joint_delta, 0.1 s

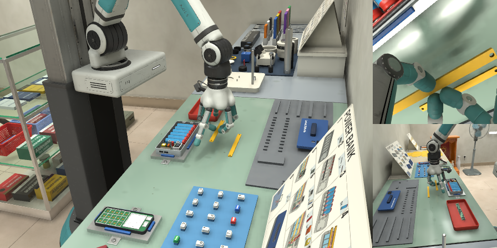R joints 9 28 116 -1 38 -18, 522 -76 807, -2 -1 -100, 98 18 -3, 11, tips 0 -13 133, 106 -34 135, 8 11 133, -8 11 133, -107 -35 134. Torso joints 597. Base. Camera 972 -1015 1343, -46 77 -44, 87 48 -7

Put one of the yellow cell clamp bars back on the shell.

R514437567499497487489t500504498i501500500m500498498r501497498l500500500 B500500500
